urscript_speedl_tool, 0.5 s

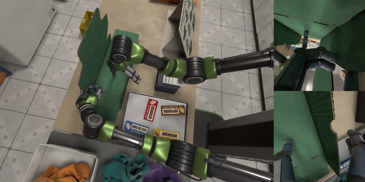R -22 684 323, 32 94 -14, 86 -35 -37, 126, tips 0 -75 146, 12 74 147, -12 73 146. L -159 665 269, 20 42 89, -98 9 17, 0, tips 0 37 145, 12 21 103, -12 22 103. Base. Camera 727, 5 94 34, 100 -5 0

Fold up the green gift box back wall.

speedl(in_tool([0.000, 0.000, 0.000, 0.00, 0.00, 0.00]), a=5) # right
rq_move(20) # right
set_thumb([0.000, -0.003, 0.000]) # right
set_index([0.000, 0.000, 0.000]) # right
set_middle([0.000, 0.000, 0.000]) # right
speedl(in_tool([0.000, -0.023, 0.000, -0.02, 0.00, -0.01]), a=5) # left
rq_move(255) # left
set_thumb([0.000, 0.000, 0.000]) # left
set_index([0.000, 0.002, 0.000]) # left
set_middle([0.000, -0.002, -0.001]) # left
set_base([0.000, 0.000, 0.000])
